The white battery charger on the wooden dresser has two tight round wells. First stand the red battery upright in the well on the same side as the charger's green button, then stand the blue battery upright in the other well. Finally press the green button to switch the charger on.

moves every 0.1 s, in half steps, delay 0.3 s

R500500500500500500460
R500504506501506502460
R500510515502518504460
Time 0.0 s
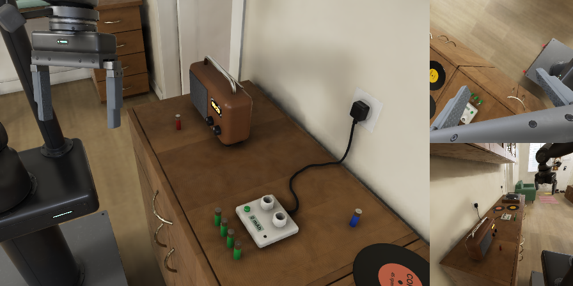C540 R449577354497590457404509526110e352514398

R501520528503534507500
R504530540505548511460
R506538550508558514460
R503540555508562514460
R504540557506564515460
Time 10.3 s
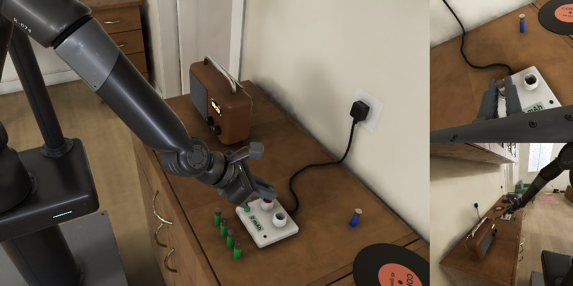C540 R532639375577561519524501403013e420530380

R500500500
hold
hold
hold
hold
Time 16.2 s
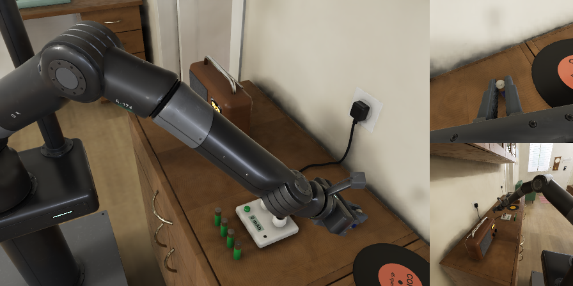C540 R580645366580554524529500404013e449559372

R415434494500514500500e424414516
R400456494500514500500e422420520
R392478495500514500500e426430525
R391498493501514502500e434442530
R404510494501512502500e447458529
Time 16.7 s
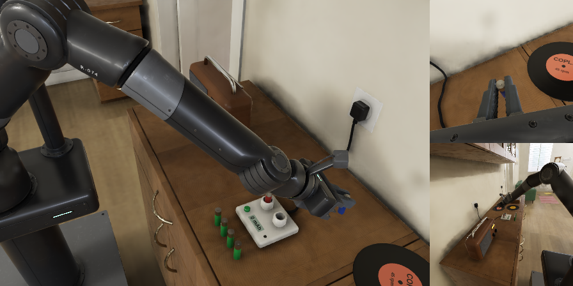C540 R567631365582554519522500402013e437545374

R422514496500510500500
R445516499
R465514499
R484510498
hold
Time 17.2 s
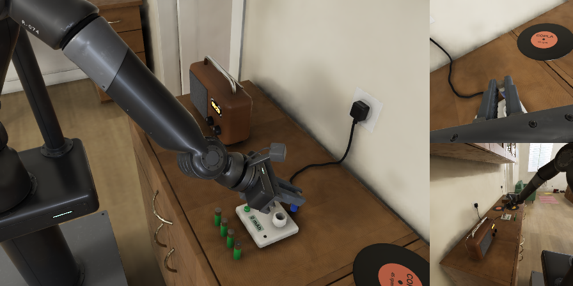C540 R542630364584554509511500401013e421531380

R500500500
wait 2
R500504500
R503508501
R503512501
R500512500
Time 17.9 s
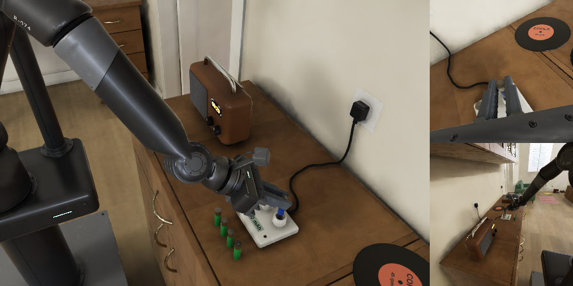C540 R538632364584554509510500401013e420530381

R499512498
R500512500
R500512500
R500510500
R500510500
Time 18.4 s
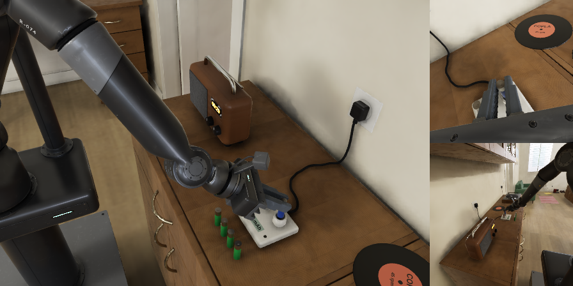C540 R538635364584554509510500401013e422531381

R500512500
R500512500
R500512500
R498512501
R498512501
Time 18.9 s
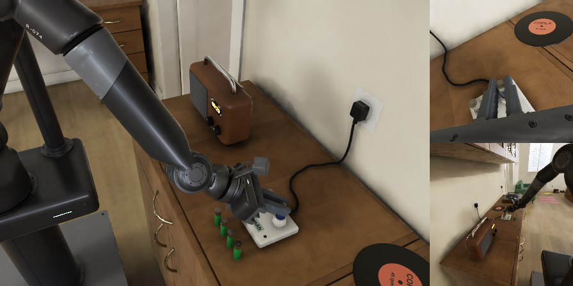C540 R538638364584554509510500401013e424533381

R500508500
R500500500
hold
hold
hold
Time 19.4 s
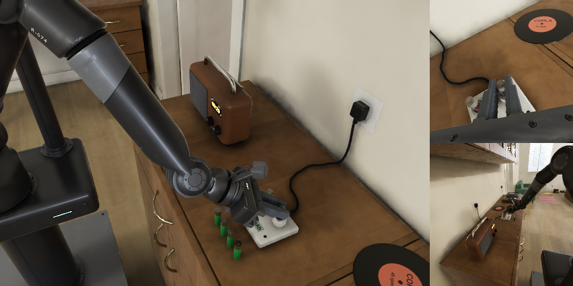C540 R538640364584554509510500401013e425533382

hold
hold
R500500500500500500514
hold
hold
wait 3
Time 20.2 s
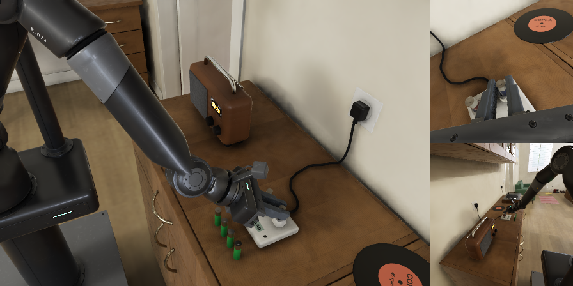C540 R538640363584554509510500401025e425533381

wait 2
R485496500501504502500
R467492499500508504500
R446488501500514504500
R434490508500518504473
R435496527500520504500
R449506539500518506500
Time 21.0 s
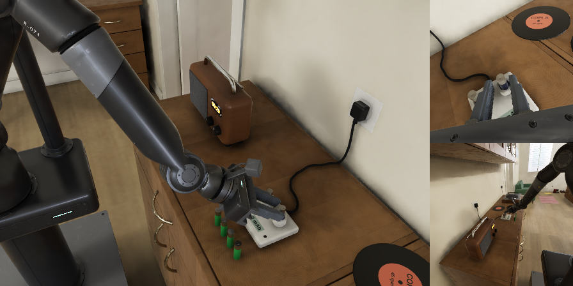C540 R532639363583556504505500400027e421530384

R466518538
R481524527499504503500e508504536
R494526516e519510531
R499520509500500500500e520512522
R502512499
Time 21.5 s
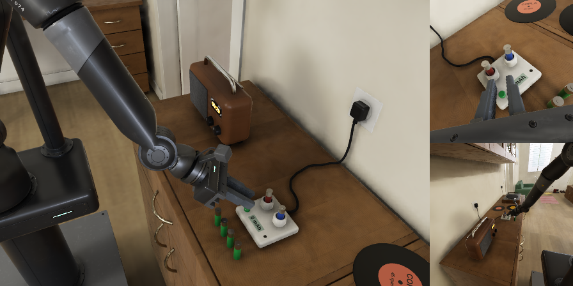C540 R520641371581559495493500400009e415526395

hold
R500500500
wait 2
R502504499
R502508499
R502510499
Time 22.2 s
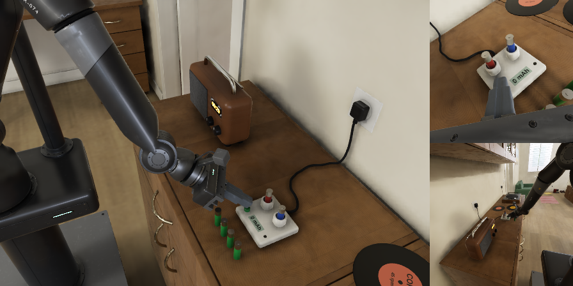C540 R520644372581559495493500400000e418528398

R500510500
R500510500
R500510500
R500508500
R500508500
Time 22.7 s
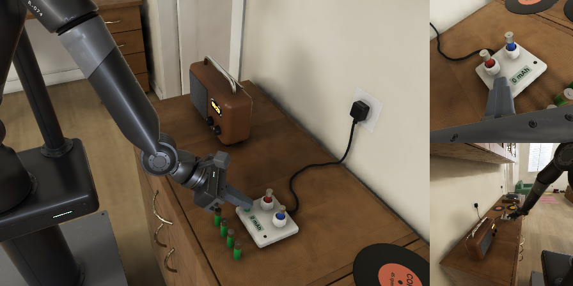C540 R521646372581559495493500400000e420529398

R498510501
R500500500500500500500
hold
R500500500
hold
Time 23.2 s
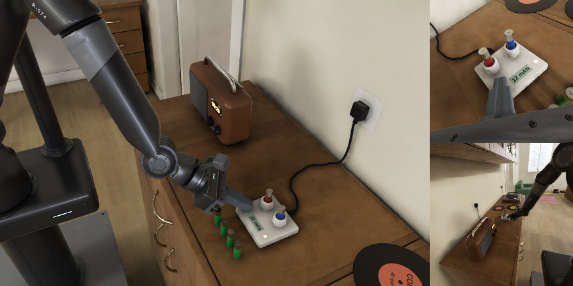C540 R521647372581558495493500400000e421530398

hold
hold
R498482501501500502540
R496460500501500502540
R488430503499494498540
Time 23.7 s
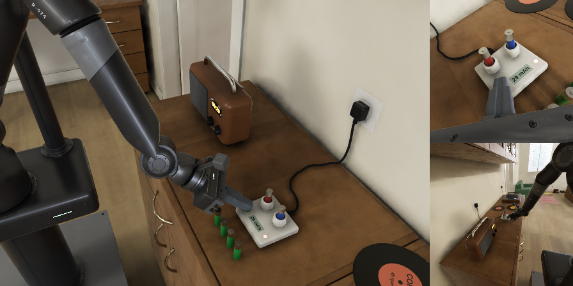C540 R521647372581558495493500400000e421530398

R483416505500488494540
R474416504501484491540
R472430505501484493540
R476450506500488494540
R484468504500492496540
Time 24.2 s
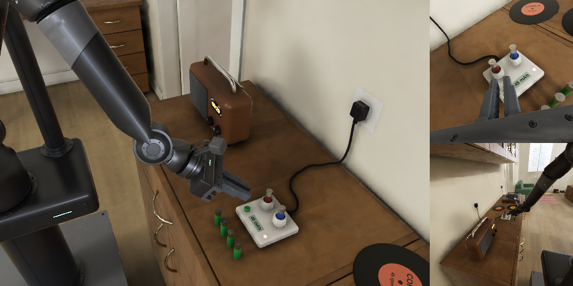C540 R518632373583556499499500400018e405522393

R492484501499494498540
R496494500500498500540
R500500500500500500540
R500500500500500500540
R500500500500500500533
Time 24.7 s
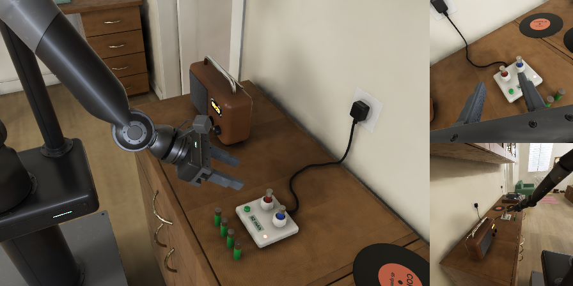C540 R513623373585553506507500400063e397519391

hold
hold
hold
hold
hold
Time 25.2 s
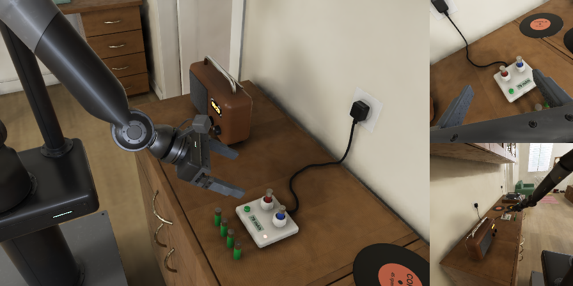C540 R513623373585553506507500400104e397519391

hold
hold
hold
hold
hold
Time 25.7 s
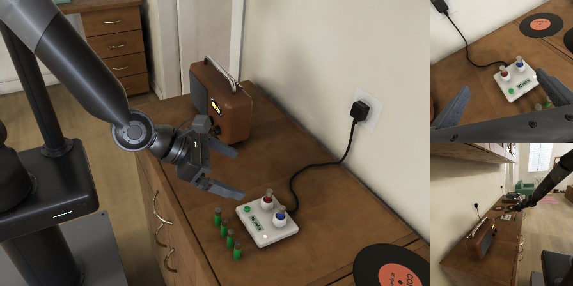C540 R513623373585553506507500400110e397519391

hold
hold
hold
hold
hold
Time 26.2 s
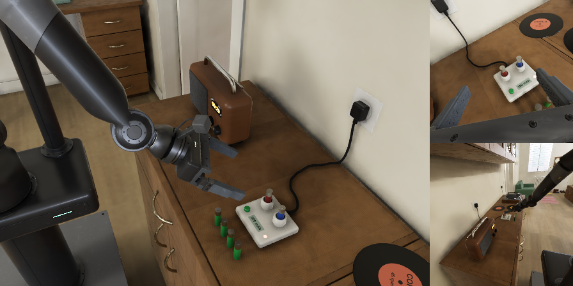C540 R513623373585553506507500400110e397519391

done
